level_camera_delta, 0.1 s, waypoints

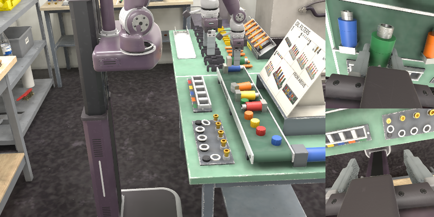R 163 501 1421, 0 100 0, 4 0 -100, 94. L 327 680 1714, 0 100 0, -1 0 -100, 39. Base. Camera 1683, -2 47 88, 100 4 0

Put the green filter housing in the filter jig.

R505499505500494500500 L499497496500501496461 B500500500
